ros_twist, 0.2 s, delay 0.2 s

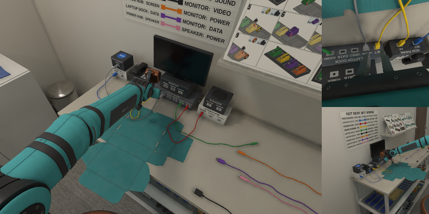R 751 271 900, 66 28 -70, -38 92 0, 27. Camera 226 -213 1555, 53 43 -73, 65 -76 3

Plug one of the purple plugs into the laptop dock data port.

twist: {linear: {x: -0.026, y: -0.241, z: 0.004}, angular: {x: -0.06, y: 0.02, z: 0.59}}
gripper: {position: 0.027}
